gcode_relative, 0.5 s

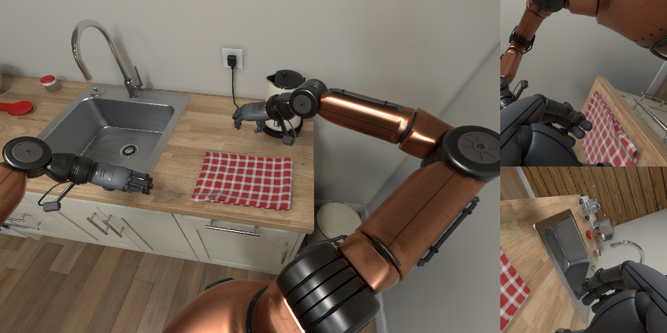R 459 -338 214, 38 -5 -92, 68 69 24, 39, tips 13 14 104, 18 65 105, 4 65 105, -11 65 102. L 466 -1 179, 8 -36 -93, 69 70 -21, 39, tips 13 -14 104, 18 -65 105, 4 -65 105, -11 -65 102. Head -36 52. Camera 41 -44 688, 50 -36 -79, -59 -81 0

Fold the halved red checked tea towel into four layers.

M2
